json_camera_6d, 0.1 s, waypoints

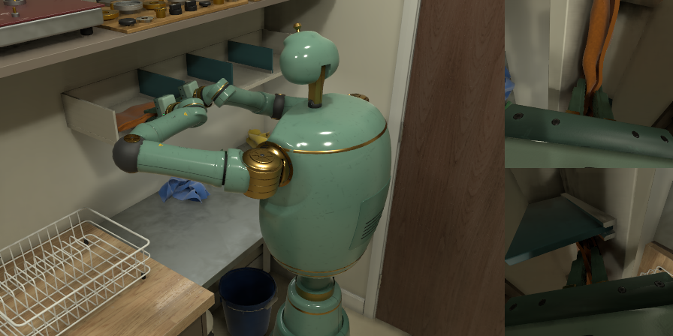R -273 -208 1671, -85 12 52, 32 89 32, 9. L -326 -168 1599, -74 -5 68, -22 -93 -31, 13. Base. Camera 1919, -1 -88 -48
{"right": {"position": [-0.273, -0.208, 1.671], "rotation": [0.422, -0.434, 0.796, 0.321, 0.893, 0.317], "gripper": 0.009}, "left": {"position": [-0.326, -0.168, 1.599], "rotation": [-0.640, 0.375, -0.671, -0.222, -0.926, -0.306], "gripper": 0.013}, "base": [0.000, 0.000, 0.000]}

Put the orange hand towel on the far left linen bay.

{"right": {"position": [-0.274, -0.208, 1.671], "rotation": [0.422, -0.433, 0.796, 0.320, 0.893, 0.316], "gripper": 0.005}, "left": {"position": [-0.326, -0.169, 1.599], "rotation": [-0.640, 0.374, -0.671, -0.234, -0.927, -0.294], "gripper": 0.027}, "base": [0.000, 0.000, 0.000]}
